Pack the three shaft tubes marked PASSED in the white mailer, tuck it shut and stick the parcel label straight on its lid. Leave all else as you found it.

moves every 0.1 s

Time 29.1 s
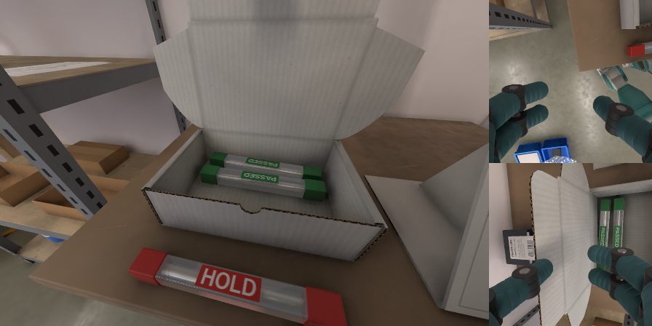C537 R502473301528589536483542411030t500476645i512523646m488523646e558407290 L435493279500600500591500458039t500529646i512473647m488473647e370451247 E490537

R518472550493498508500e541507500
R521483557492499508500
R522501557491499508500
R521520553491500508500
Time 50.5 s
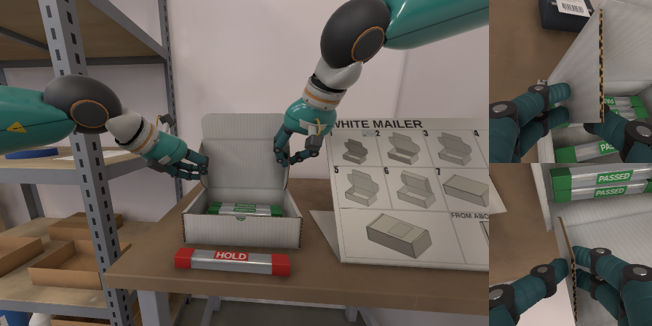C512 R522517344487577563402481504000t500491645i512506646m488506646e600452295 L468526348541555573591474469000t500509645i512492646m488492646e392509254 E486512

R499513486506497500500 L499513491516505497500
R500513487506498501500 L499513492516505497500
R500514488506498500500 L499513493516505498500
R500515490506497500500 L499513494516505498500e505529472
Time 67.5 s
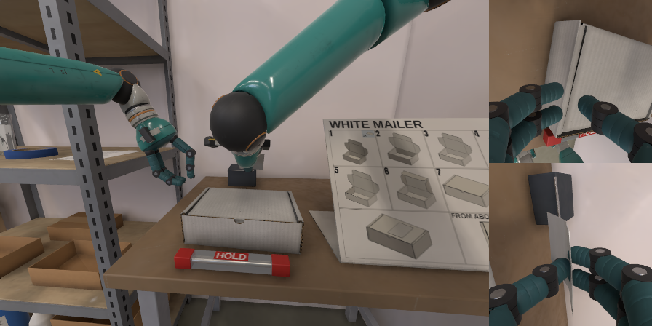C512 R500517355510532594504405531000t500493645i512506646m488505646e552452309 L459528348550587503587450504012t500515645i512486646m488486646e409485275 E486512

R501520450e479518502
R499519465e484518502
R499519478497501500500e489515501
R499522486494501500500e494514501
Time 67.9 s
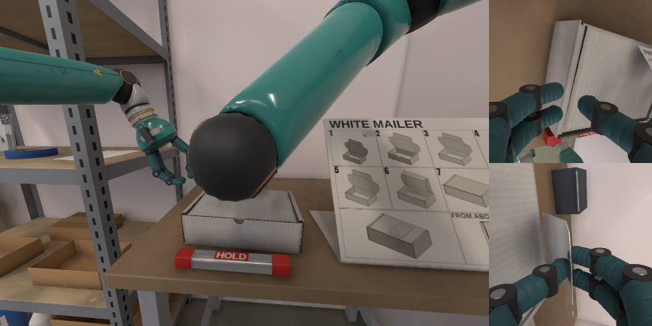C512 R500525339512532594504405532000t500493645i512506646m488505646e545458310 L459528348550587503587450504012t500515645i512486646m488486646e409485275 E486512

R498519491492501501500e499509501
R498515493491500501500
R500512494491500501500m500494498
R500508495491500501500
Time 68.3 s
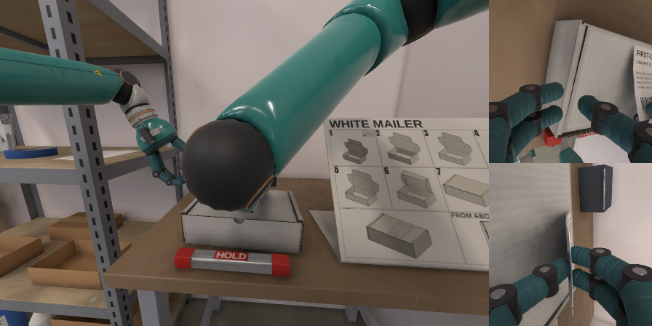C512 R499531336512542590505409542000t500493645i512506646m488505646e546461310 L459528348550587503587450504012t500515645i512486646m488486646e409485275 E486512

R500507496490500501500
R499507497490500501500
R499506498490500501500
R500506498491500501500
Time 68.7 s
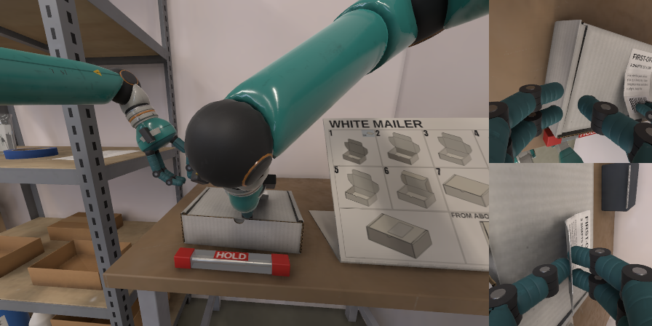C512 R499535334511556582507417556000t500493645i512506646m488506647e550461310 L459528348550587503587450504012t500515645i512486646m488486646e409485275 E486512

R500504498493500501500
R500502499
hold
hold
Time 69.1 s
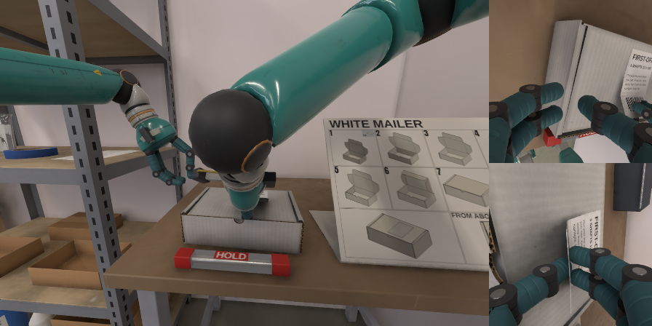C512 R499536333511561578508421561000t500493645i512506646m488506647e552460311 L459528348550587503587450504012t500515645i512486646m488486646e409485275 E486512

L517500501
L535500502
L550501503
L557502504
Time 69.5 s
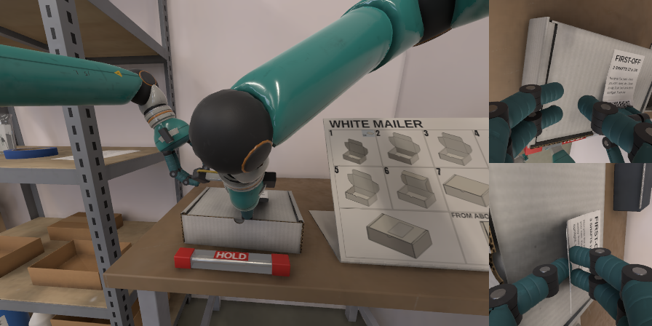C512 R499536333511561578508421561000t500493645i512506646m488506647e552460311 L472528348550587502587450504012t500515645i512486646m488486646e416485278 E486512

L562503504
L561503505
L553506504
L543509503
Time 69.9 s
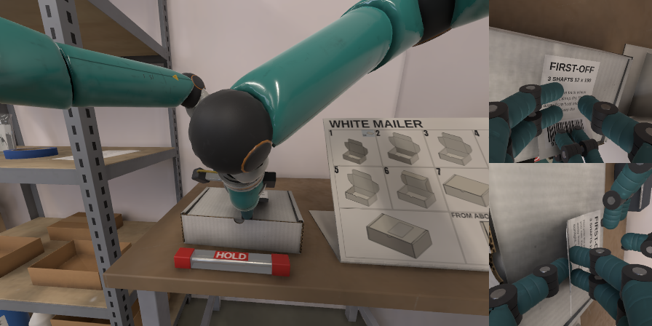C512 R499536333511561578508421561000t500493645i512506646m488506647e552460311 L497530350550587502587450504012t500515645i512486646m488486646e435483282 E486512

L525513501
L509517500
L501518500
L500515500
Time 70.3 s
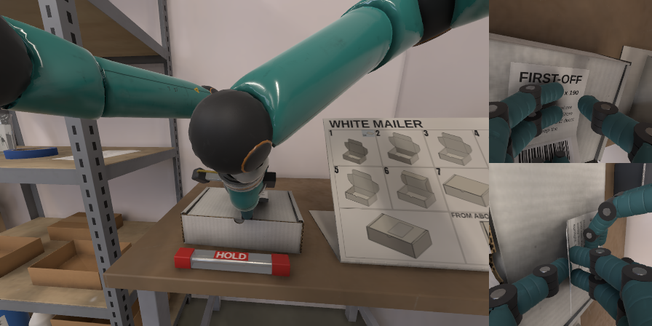C512 R499536333511561578508421561000t500493645i512506646m488506647e552460311 L504537350550587502587450504011t500515645i512487646m488487646e442485282 E486512

L500510500
Lm500496502
Li500495502m500494503
Li500494503m500493503
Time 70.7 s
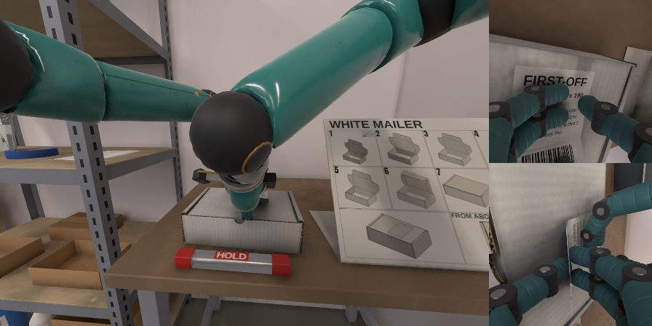C512 R499536334511561578508421561000t500493645i512506646m488506647e552461311 L503538350550587503587450504007t500515645i512491644m488491644e442486282 E486512

Rt500506497i500494497m500495498 Li500493504m500491504
Rt500502499i500498499m500498499 Li500492504m500490504
R500498499t500499500i500501500m500501500 Li500491504
R500497500t500498500i500502500m500502500 Li500490504m500489504
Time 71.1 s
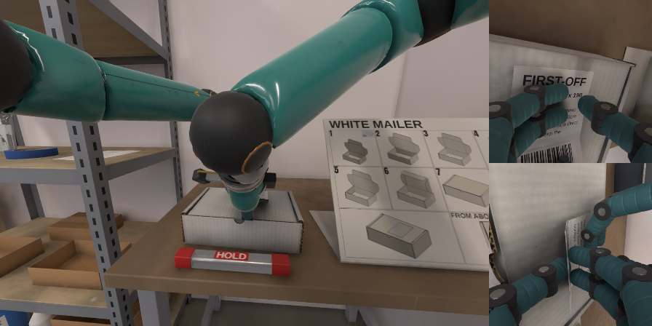C512 R499536334511561578508421561000t500492645i512506646m488506647e552461311 L503538351550587503587450504008t500515645i512490645m488490645e442485282 E486512

R500497500t500497500i500504500m500504500 Li500489504m500488505
R500498498t500496499i500505500m500505500 Li500489504m500487505
R500498497t500492499i500509500m500510500 Li500488504m500487505
R499498495t500492499m500508500e498496500 Lm500487504
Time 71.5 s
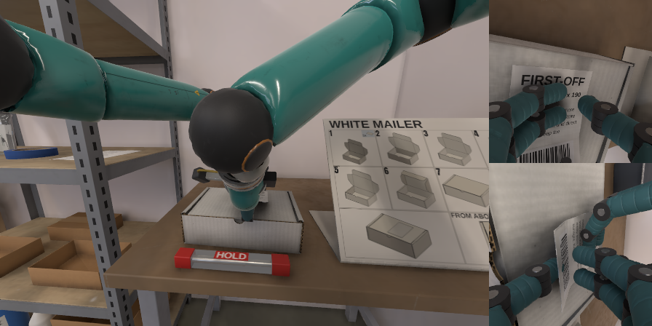C512 R499536333511561578508421561007t500486646i512510646m488510647e552460311 L504537350550587503587450504009t500515645i512489646m488489646e442485282 E486512

R500500500t500494499i500506501 L500500500i500488504m500486504
R500500501 Li500488504m500486504
hold
L499504501
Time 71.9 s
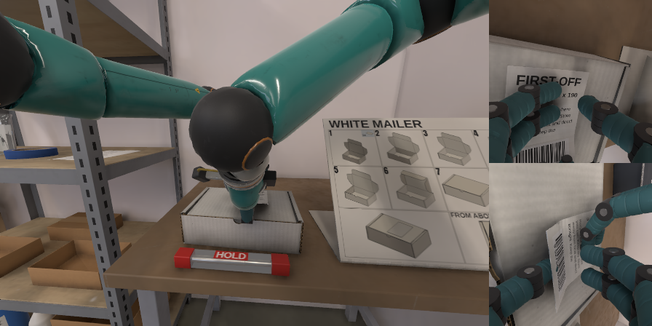C512 R499536334511561578508421561020t500480645i512517647m488517647e552460311 L504536350550587503587450504015t500515645i512484648m488483648e442485282 E486512

Lm500492502
Li500493502
Lm500493502
R499499500 Li500494501m500494502
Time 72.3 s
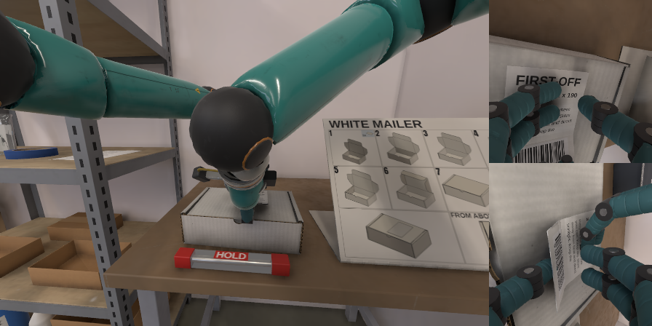C512 R499536334511561578508421561020t500480645i512517647m488517647e552460311 L504536351550587503587450504015t500515645i512484648m488483648e442485282 E486512

R499497499t500499501 L498506501
R499497498t500500501 Li500495501m500495501
R499497497 Lm500495501
R499498495t500503500
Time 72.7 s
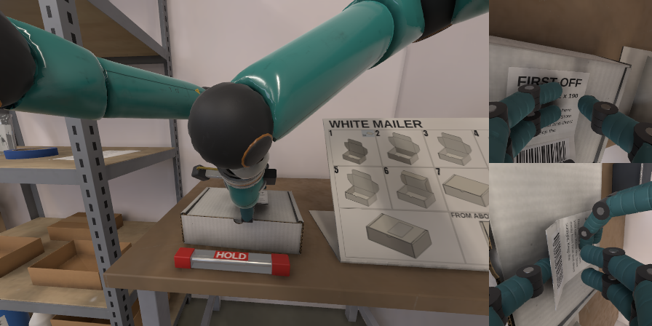C512 R499535333511561578508421561022t500478646i512517647m488517647e552459311 L504537351550587502587450504014t500515645i512485647m488484647e443485282 E486512

R498498493t500503499 L499505500i500495502m500495502
R498498492
R498497491t500503498 Li500495502m500496502
R498498491t500504498
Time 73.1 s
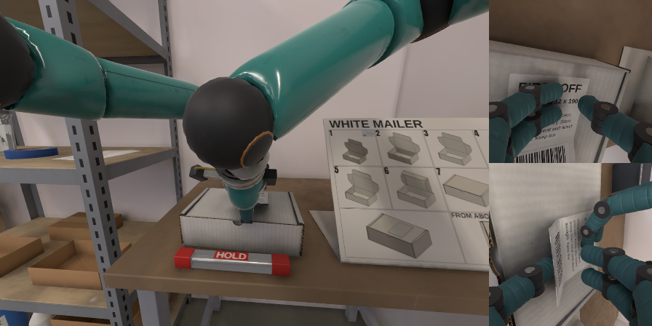C512 R499534331511561578508421561021t500479646i512517647m488517647e551459310 L504537350550587503587450504013t500515645i512486647m488485647e442485282 E486512

R500500503 L500500500
Lm500495501
hold
Rt500500501 Li500497501m500498500
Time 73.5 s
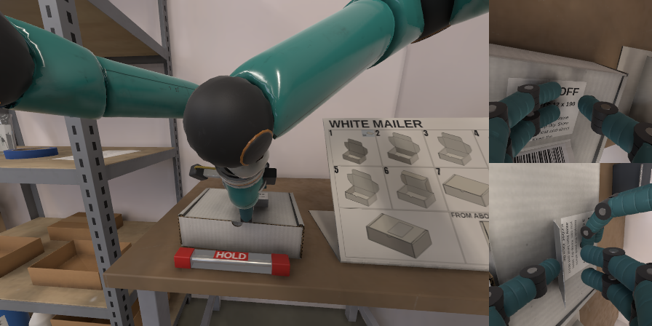C512 R499534332511561578508421561017t500483645i512517647m488517647e551459310 L504536350550587503587450504015t500515645i512484647m488483648e442485282 E486512

Lm500499500
Li500498500
R500500499 Lm500501500
R499501497 Li500499500
R499502495 Lm500501500
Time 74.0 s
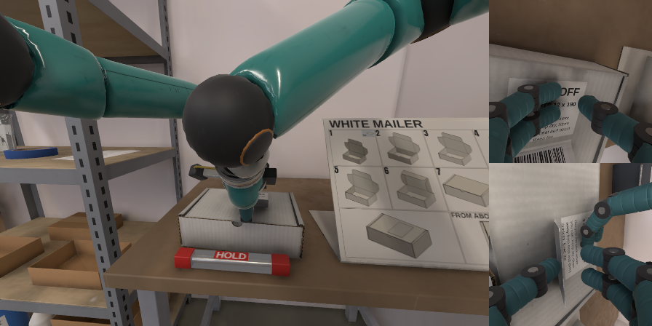C512 R499534331511561578508421561017t500482646i512517647m488517647e551459310 L504536350550587503587450504014t500515645i512484647m488484647e442485282 E486512

R499502494
R499501495 Li500499501m500501500
R499501494
R499501494 Li500500501m500501499
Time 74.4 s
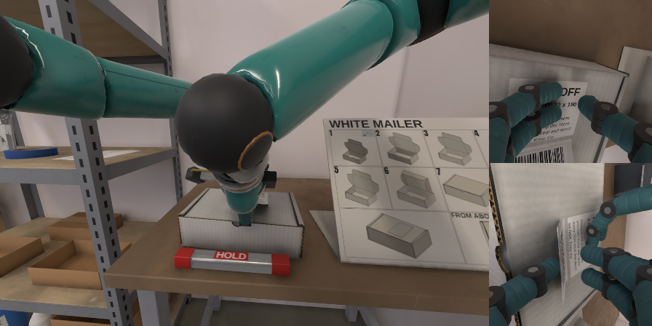C512 R498535329511561578508421561017t500482646i512517647m488517647e550460311 L504536350550587503587450504013t500515645i512485647m488485647e442485282 E486512

R499500494
R499499495
Li500499500
R500500499
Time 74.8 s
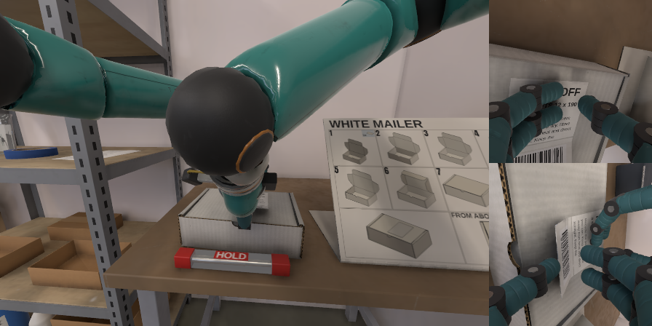C512 R498534326511561578508421561017t500482646i512517647m488517647e549461310 L504536350550587503587450504012t500515645i512486647m488486646e442485282 E486512

hold
hold
R499499494 L500502499500502500500
R499496487499500501500 L500503498500503500500
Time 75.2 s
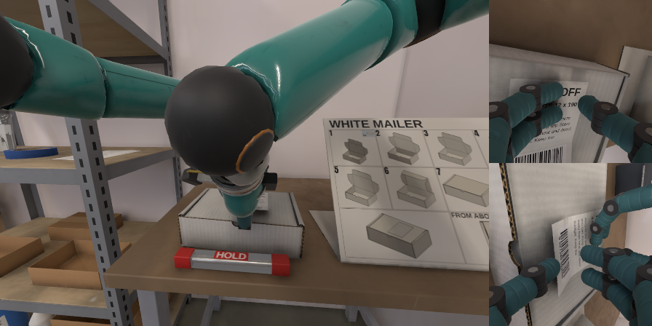C512 R498534325511561578508421561017t500482646i512517647m488517647e549461310 L504537350550587502587450503012t500515645i512486647m488486646e442485282 E486512

R505491481496500501500e503491499 L500503496499503500500i500499500
R513486478492501501500e513485499 L500503493
R520482476488501502500e526482498 L500503488
R525481477486502502500e536481497 L498503483i500497501m500500501
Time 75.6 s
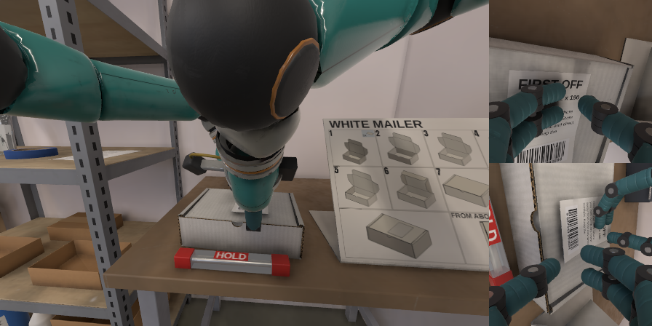C512 R503529316510570571510428569017t500482646i512517647m488517647e554456310 L504537348550587500587450501011t500515645i512488646m488487646e439486281 E486512

R523482482488502502500e534482495 L497502481m500499501
R517486487491501501500 L497502481i500496502
R510493493495501500500 L497502481i500496502m500498501
R503497498498501500500 L496502482
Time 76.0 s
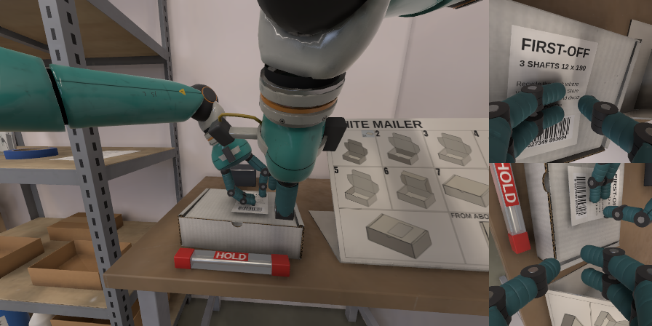C512 R510523310509579561513438578017t500482646i512517647m488517647e565450308 L503537340550587501587450501011t500515645i512488646m488487646e429490280 E486512

L495502482i500495502m500498501
L496502482m500498501
L497497484
L498489487
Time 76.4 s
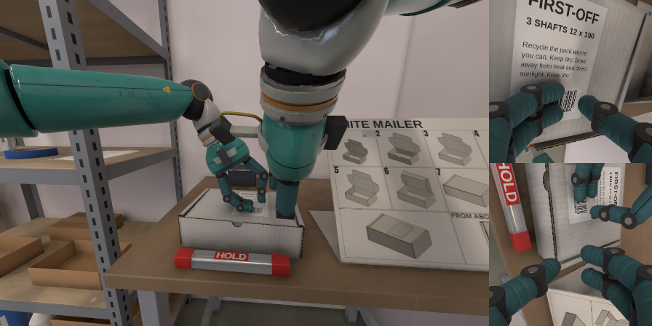C512 R510523310510579561513439578017t500482646i512517647m488517647e566450308 L501537332550587501587450501013t500515645i512485647m488486647e421492278 E486512

L499480492
L500475496i500502499m500500499
L500483499m500501499
hold
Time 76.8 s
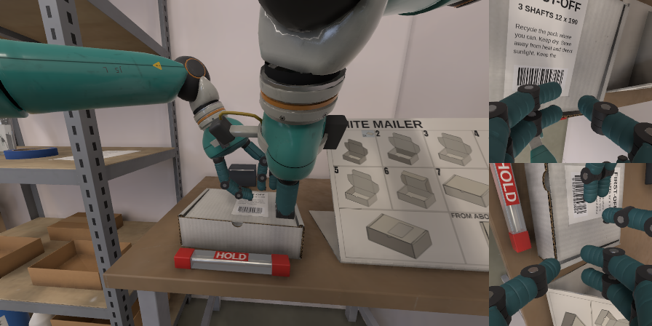C512 R510523310510579561513439578017t500482646i512517647m488517647e565450308 L501529330550587501587450501013t500515645i512484647m488485647e419488278 E486512

hold
L500500500
R500499500t500496500i500503500m500503500 L497499499t500505500i500496500m500495500
R501494500t500488500i500512500m500512500 L485496495t500513500i500488500m500487500
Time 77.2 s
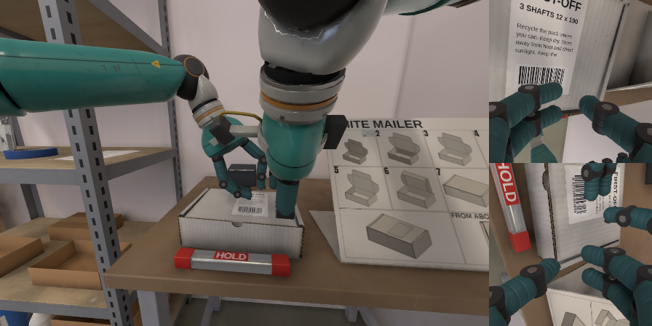C512 R510523310510579561513439578021t500480646i512518647m488518647e565450308 L500528330550587500587450501017t500518645i512484647m488484646e419488278 E486512

R501487500t500480500i500520500m500520500 L470492492t500520500i500480500m500479500
R500481500t500478500i500523500m500523500 L455488489t500524500i500475500m500475500
R500478500 L445486488m500482500
R501478501 L443485487
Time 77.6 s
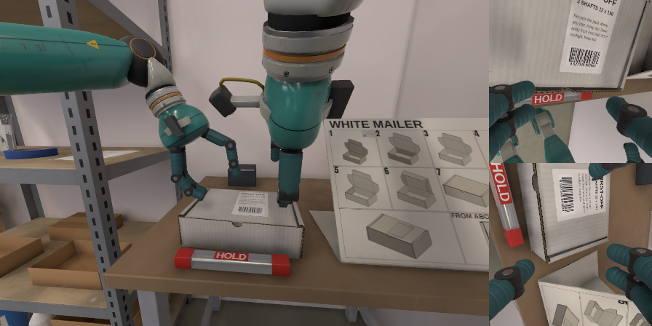C512 R511515310510579561513439578066t500458646i512541647m488541647e568445306 L480523325550587501587450501066t500542645i512459647m488459647e404487272 E486512

R501480501 L445487486500500500500
R500483500 L455490488
R500487500 L466492491
R500493501 L482495495
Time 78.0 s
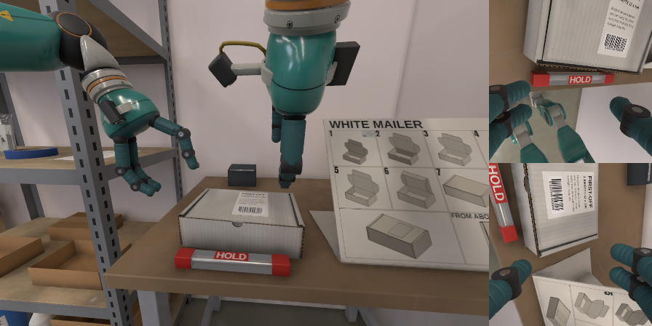C512 R511508310510579561513439578069t500456646i512543647m488543647e570441304 L462519321550587501587450501070t500544645i512457647m488457647e389485263 E486512

hold
L500501500
hold
L500500500
R500500499
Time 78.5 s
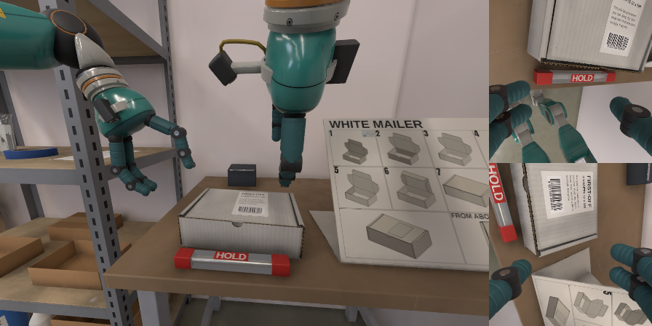C512 R511508310510579561513439578069t500456646i512543647m488543647e570441304 L462519320550587501587450501070t500544645i512457647m488457647e389485262 E486512

hold
hold
hold
hold
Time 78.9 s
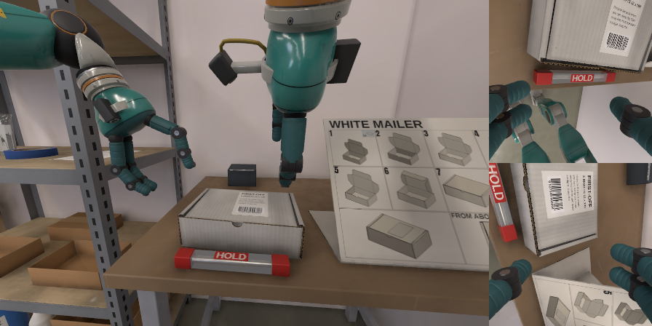C512 R511508310510579561513439578069t500456646i512543647m488543647e570441304 L462519320550587501587450501070t500544645i512457647m488457647e389485262 E486512

hold
hold
hold
hold
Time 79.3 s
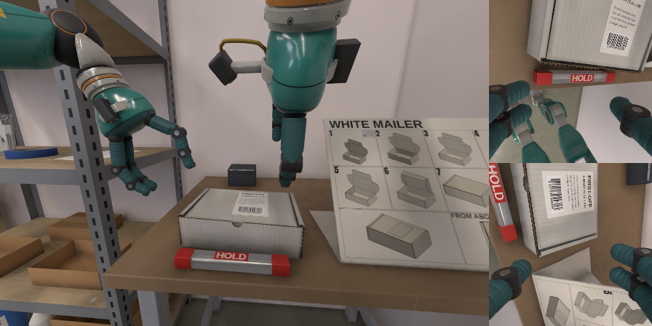C512 R511508310510579561513439578069t500456646i512543647m488543647e570441304 L462519320550587501587450501070t500544645i512457647m488457647e389485262 E486512

done
